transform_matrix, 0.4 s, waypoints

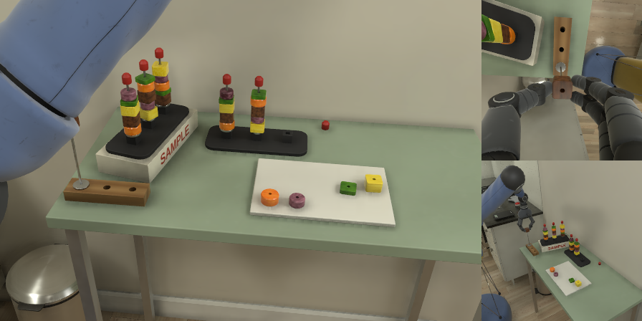R 533 -227 190, -3 1 -100, -99 10 3, 27, tips 0 -24 176, 15 24 178, -15 25 178. Base. Camera -336 -565 674, 83 0 -56, 1 -100 1
matrix: -0.097 -0.995 -0.028 0.533 -0.995 0.097 0.012 -0.227 -0.010 0.029 -1.000 0.190; gripper: 0.027; thumb: 0.000 -0.024 0.176; index: 0.015 0.024 0.178; middle: -0.015 0.025 0.178
base: 0.000 0.000 0.000

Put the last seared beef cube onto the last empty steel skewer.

matrix: -0.098 -0.995 -0.027 0.533 -0.995 0.097 0.008 -0.228 -0.005 0.027 -1.000 0.118; gripper: 0.013; thumb: 0.000 -0.011 0.171; index: 0.015 0.013 0.174; middle: -0.015 0.014 0.175
